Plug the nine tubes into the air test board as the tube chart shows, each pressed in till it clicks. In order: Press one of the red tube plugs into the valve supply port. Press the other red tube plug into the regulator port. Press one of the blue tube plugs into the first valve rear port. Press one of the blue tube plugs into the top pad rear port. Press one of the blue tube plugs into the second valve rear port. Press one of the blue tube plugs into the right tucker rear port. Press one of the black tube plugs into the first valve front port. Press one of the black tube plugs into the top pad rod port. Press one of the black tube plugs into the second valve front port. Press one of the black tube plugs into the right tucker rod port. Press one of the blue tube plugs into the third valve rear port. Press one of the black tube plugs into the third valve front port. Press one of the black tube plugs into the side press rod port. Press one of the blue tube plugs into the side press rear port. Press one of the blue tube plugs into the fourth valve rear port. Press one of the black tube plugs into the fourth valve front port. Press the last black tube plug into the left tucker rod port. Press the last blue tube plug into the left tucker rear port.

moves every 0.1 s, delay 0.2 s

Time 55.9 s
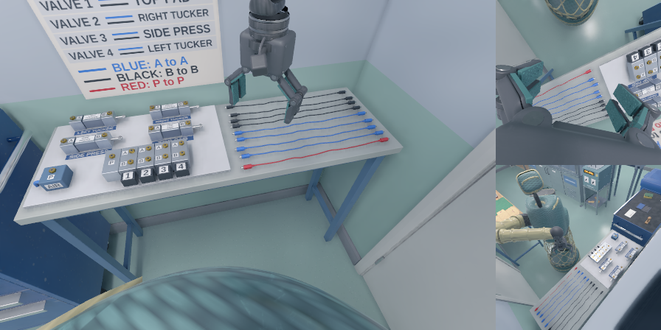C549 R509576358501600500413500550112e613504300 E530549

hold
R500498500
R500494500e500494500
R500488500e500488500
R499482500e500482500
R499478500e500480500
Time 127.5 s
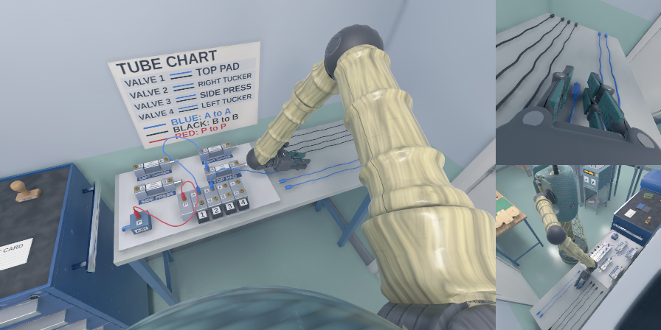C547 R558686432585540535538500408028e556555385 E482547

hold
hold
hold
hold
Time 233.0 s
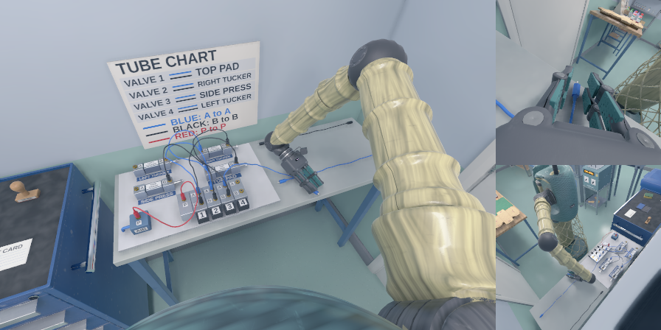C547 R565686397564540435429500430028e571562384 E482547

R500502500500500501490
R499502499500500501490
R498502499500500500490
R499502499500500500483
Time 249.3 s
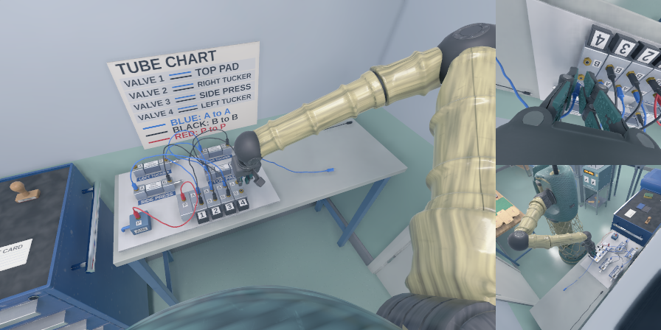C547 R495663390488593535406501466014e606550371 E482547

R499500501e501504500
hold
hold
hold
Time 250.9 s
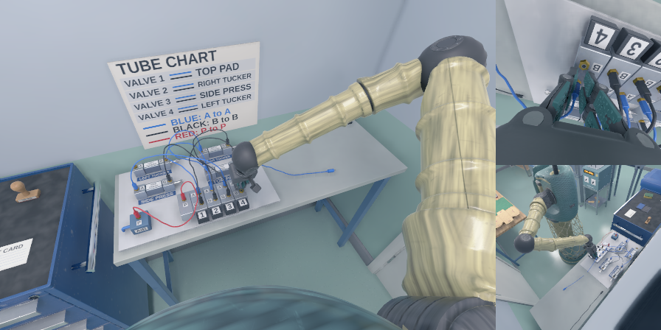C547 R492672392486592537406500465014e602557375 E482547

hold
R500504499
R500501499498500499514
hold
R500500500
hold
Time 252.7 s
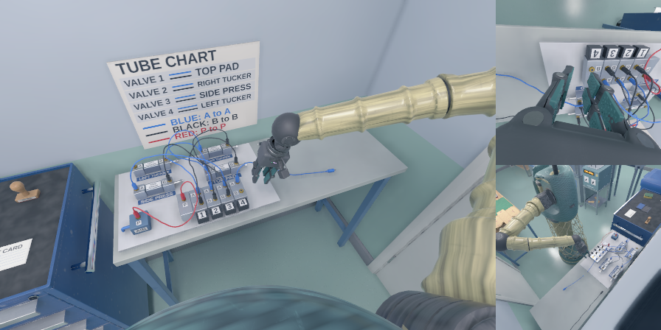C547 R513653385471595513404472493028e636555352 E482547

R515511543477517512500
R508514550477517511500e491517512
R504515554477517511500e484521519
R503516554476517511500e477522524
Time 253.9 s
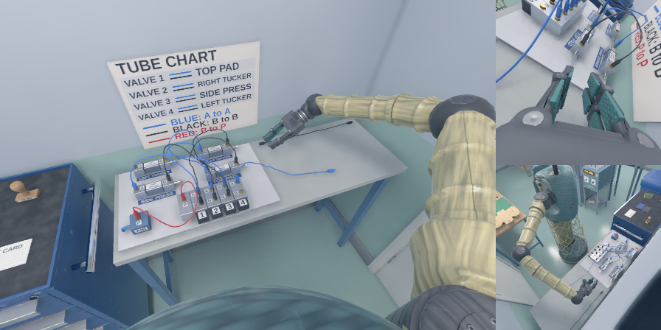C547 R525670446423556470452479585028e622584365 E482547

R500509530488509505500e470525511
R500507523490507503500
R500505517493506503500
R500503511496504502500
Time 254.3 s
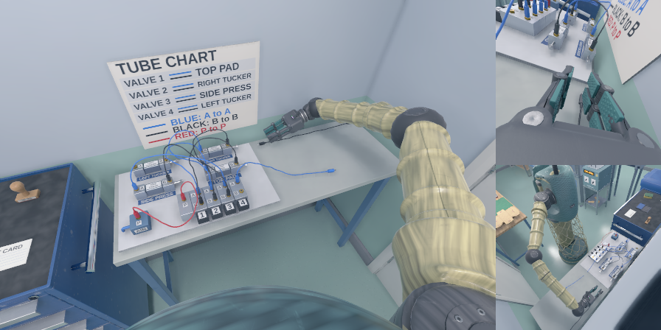C547 R526674461414542472467494594028e607596372 E482547

R499502507497502501500
hold
hold
hold
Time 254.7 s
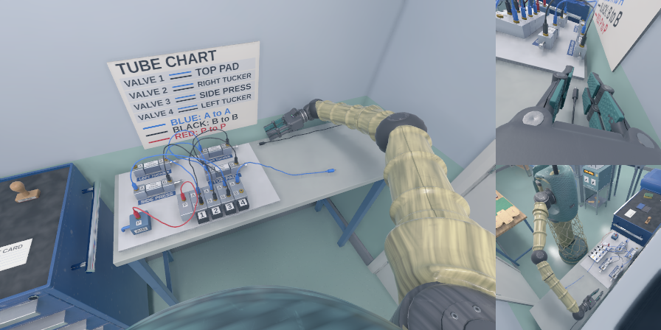C547 R526676466411537474471500596028e599602375 E482547

hold
R493510500
R487519500500499500500
R487521499
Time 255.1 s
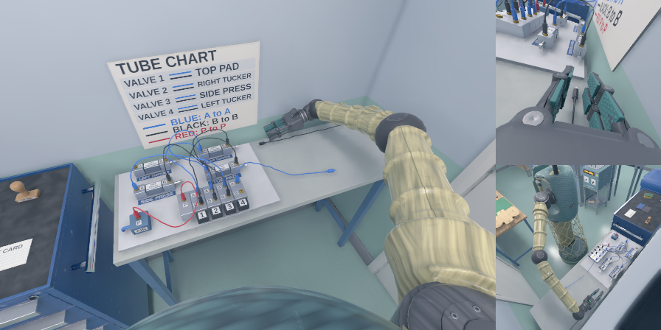C547 R525677466411538474472500596028e597603375 E482547

R491517500
R495514499
R496511499
R498507499
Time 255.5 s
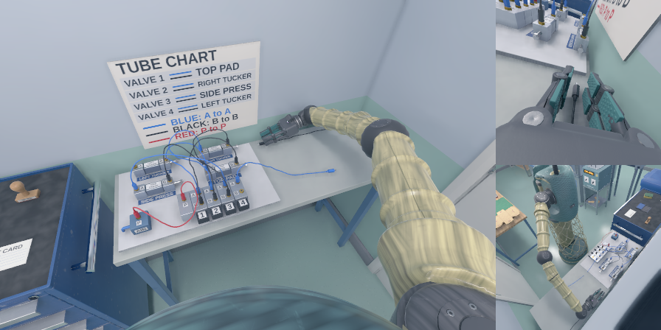C547 R521685466411537473471500596028e592608376 E482547

hold
R499502499500500499472
hold
hold
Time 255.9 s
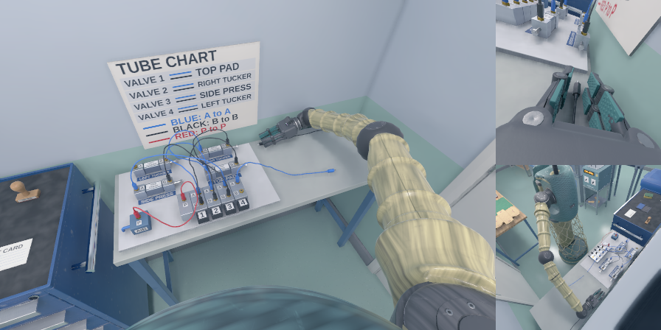C547 R521687466411537473471500596028e590610376 E482547

hold
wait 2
R500489498502499500500
R500477494503498500500
R501471483508494499500e534472494
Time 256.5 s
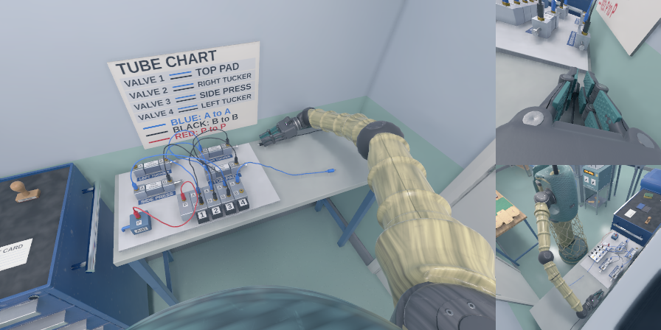C547 R521687466412538472470500596014e590610376 E482547

R502472470514489498500e541468490
R503475462520485497500e544467487
R504479458523482497500
R504481455524481497500
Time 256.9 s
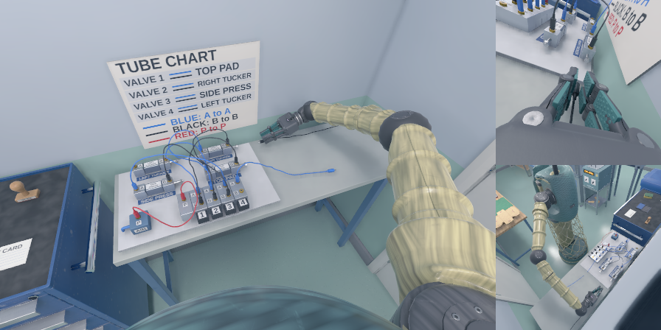C547 R521677459415543470462489592014e603598373 E482547

R504480453525480496500
R504480452526479496500
R504480451526478496500e536475475
R503481451526479496500e535480473
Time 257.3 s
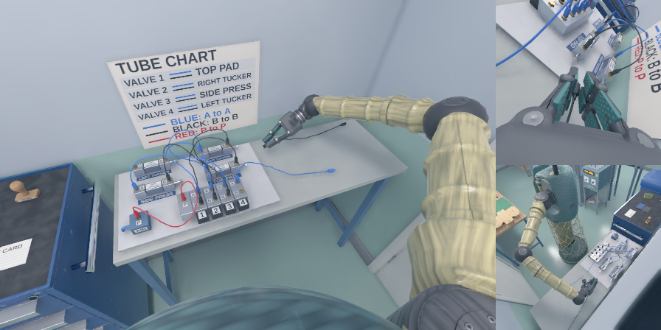C547 R523668440426558467439462570013e621584365 E482547

R501482451526480495500
R498485449525481493500
R494488448524483490500e523482478
R489493448522487487500
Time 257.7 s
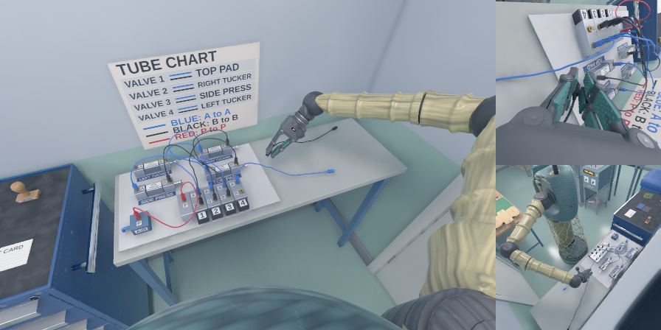C547 R524661419440575473421447529013e637575354 E482547

R485498449521490485500
R482502451520492484500
R480505453520493483500e484482513
R479505453520494483500e474484521
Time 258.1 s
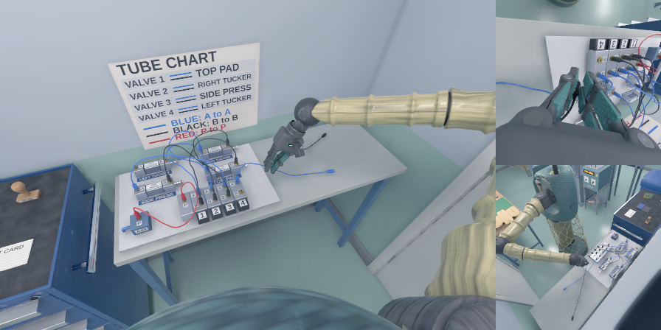C547 R519658395461592494408461492012e642564348 E482547

R478505456520495483500e462484530
R476505468519495485500e452487536
R474506483517494489500e446490536
R475507503512494494500e458495527
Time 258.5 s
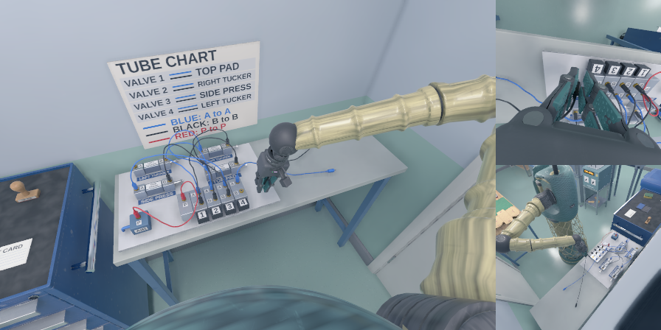C547 R511659377481597517404485477012e632558356 E482547

R480506517506495498500e473499516
R487505519503497501500e488502507
R490502515502498502500e494502504
R493502510502498501500e497503502
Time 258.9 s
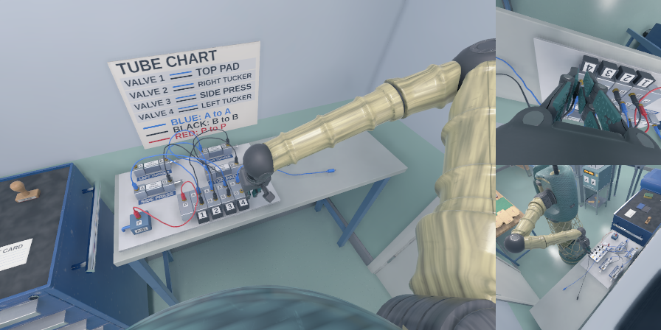C547 R500662377489594533405501467012e614556368 E482547

R495501507
hold
R499499501
hold
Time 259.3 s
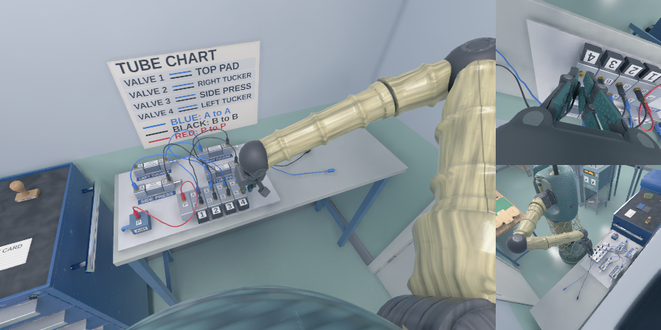C547 R498663381487593535406500466012e613556369 E482547

hold
hold
R498506499
R496513498
R496515499
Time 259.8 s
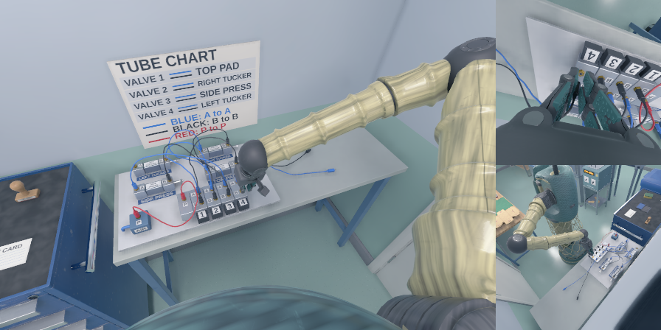C547 R497663381487593535406500466012e612556369 E482547

R497512500
R499510499
R500509499
R501512499
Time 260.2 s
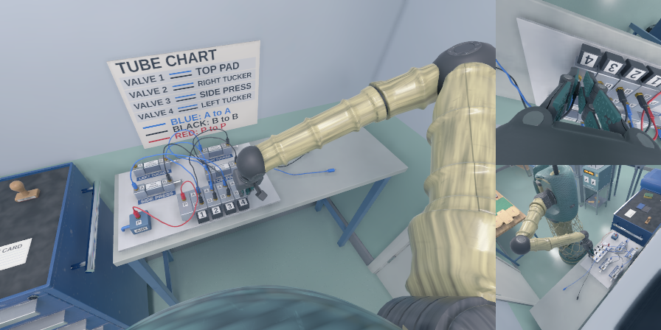C547 R496668381487593535406500466012e609558371 E482547

R501515500
R501515500
hold
hold
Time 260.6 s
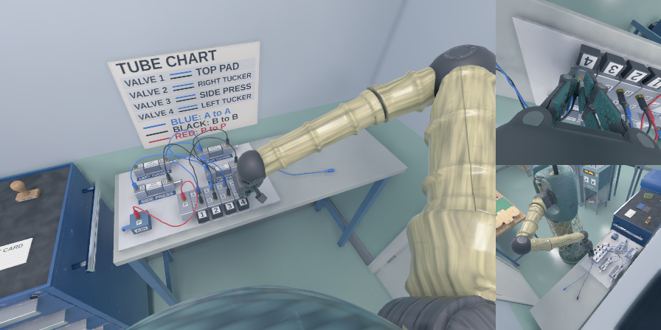C547 R496670382486592537406500465012e609560372 E482547

hold
hold
R501506500
R501501500498500497500
R501499501499500496500
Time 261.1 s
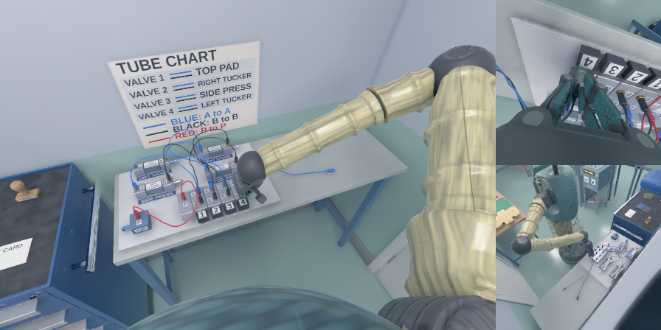C547 R495670381486592538406500465012e609560372 E482547

R501498501500500495500
R500499500501500497500e493500503
R499501500
R500504500
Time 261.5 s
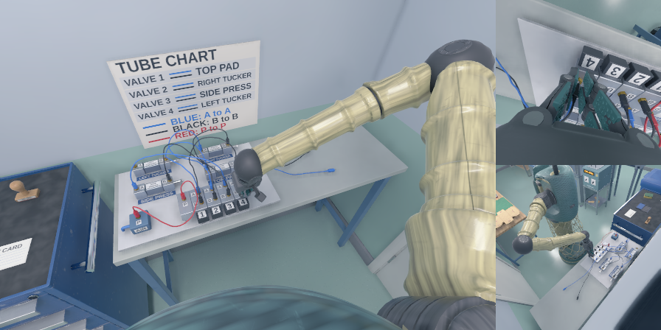C547 R496670381491593537406505465012e606558373 E482547

R500504500
hold
R500504500499500499500
hold
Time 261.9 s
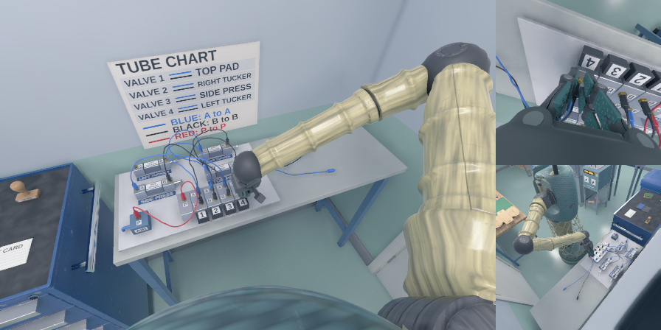C547 R496671382491592538406505465012e605559374 E482547

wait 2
R500501500
R500499500
R500498501
R499499501
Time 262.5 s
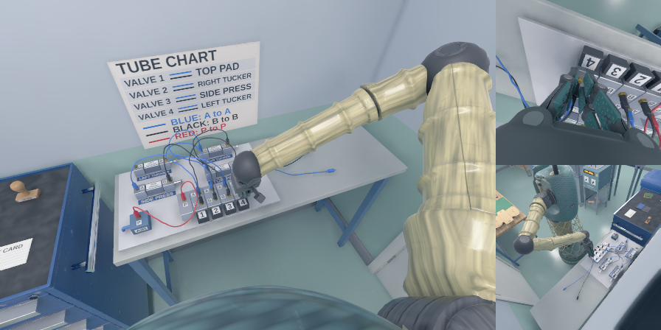C547 R496670381492592537406506465012e605559373 E482547

R499501500
R499503500
R500505500
R500507500
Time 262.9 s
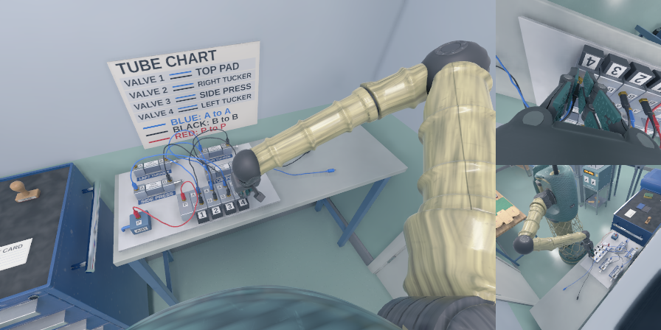C547 R496670382492593537406506465012e605559374 E482547

hold
hold
hold
hold
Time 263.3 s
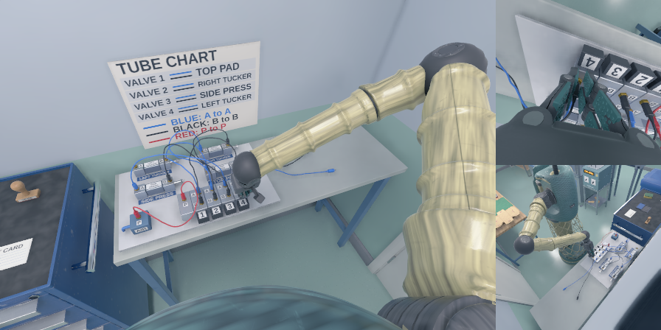C547 R495671382491592538406505465012e605560374 E482547

hold
R502509499
R502513498
hold
hold
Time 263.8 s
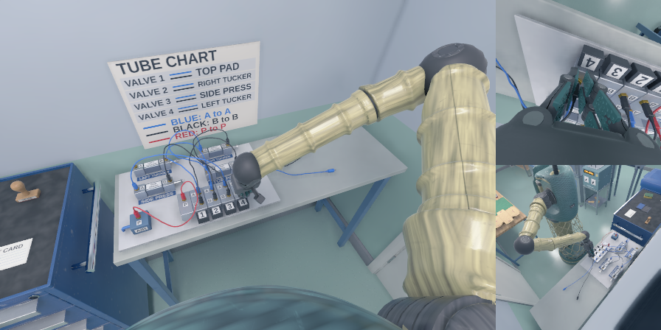C547 R495672382491592539406505465012e605560374 E482547

hold
hold
hold
R502504499
R502501499498500499516
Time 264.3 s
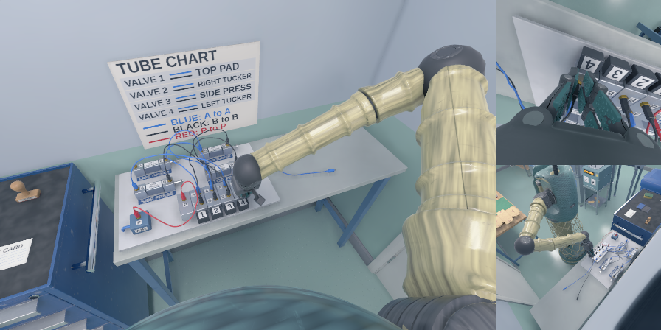C547 R495673382491592539406505465012e605561374 E482547

hold
R500500500
R499499500
R499497499
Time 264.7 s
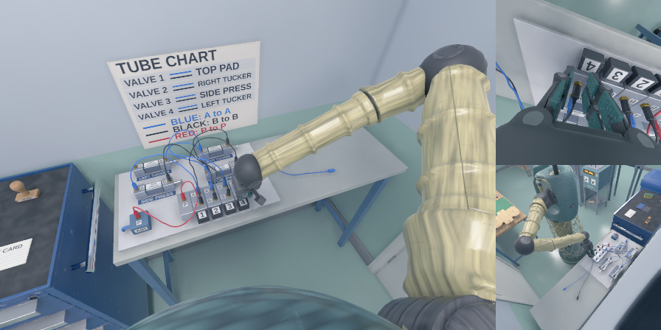C547 R496673381491592538406505465028e605560374 E482547

R501488493e505496497
R504476487499500499500e509489494
R509463484498498497500e512476490
R514458485496495493500e512468488
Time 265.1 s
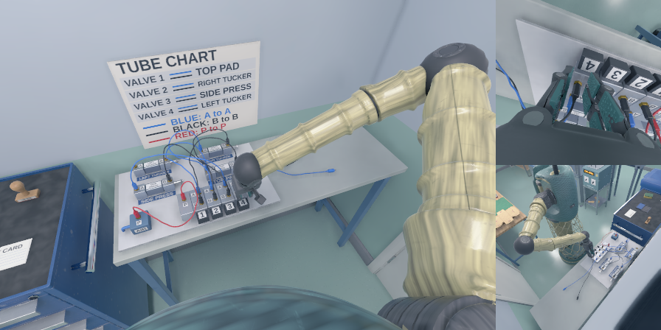C547 R496671380491592537406505465028e606559373 E482547

R522465498492491486500e508466488
R528478512488487480500e500469492
R531484520486485478500e493474495
R531485522486485477500e490476498
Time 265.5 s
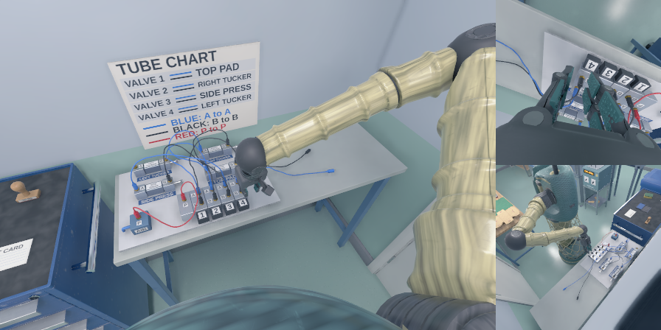C547 R502656376499595531410513458028e611548369 E482547

R531486522487485477500e485481501
R531487523488484476500e481483504
R532492526488483476500e478487506
R532498530489481477500e475492508
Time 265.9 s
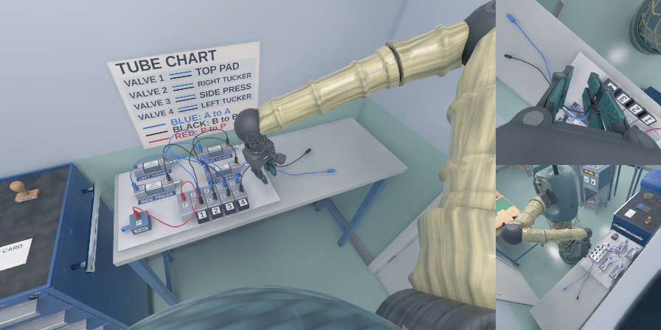C547 R518648386529595514433530432028e606536367 E482547

R532506535491479477500e476494509
R531512538493477478500e473498511
R529518539494476479500e474502511
R528521541495475480500e474505511
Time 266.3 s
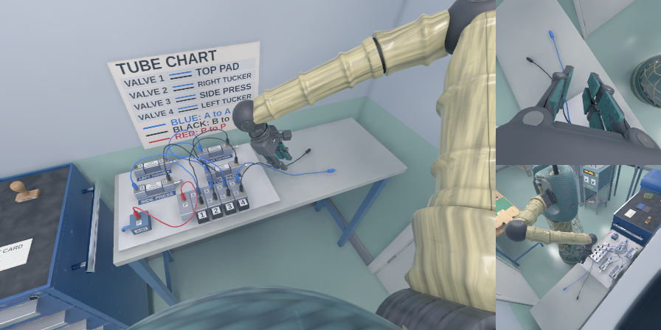C547 R532649399555583513467536413028e597534371 E482547

R527523541496475480500e475507511
R527523541496474480500e474508511
R526523541495474481500e478507509
R526523540495474481500e479510509
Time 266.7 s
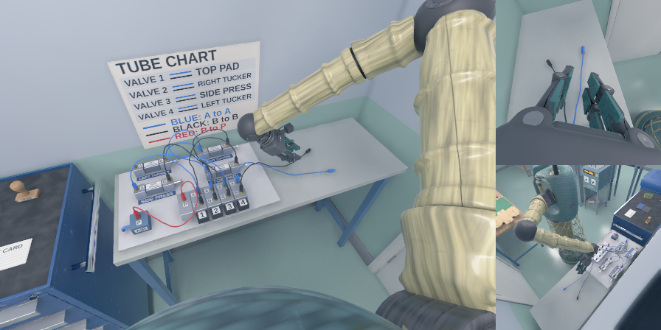C547 R542657415568568527505532405028e589536374 E482547

R525522539496475482500e482510508
R523521536496477484500e484511507
R520518531496481486500e488508505
R516514525497484489500e491508504
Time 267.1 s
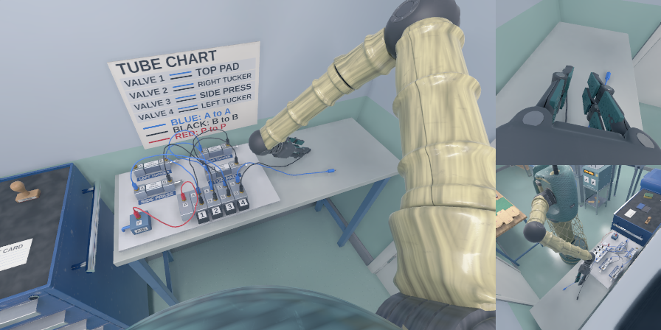C547 R554667432571552548546518413028e580540378 E482547

R511510519498488492500
R508508514499491494500
R506505510499493496500
R504503506499496497500
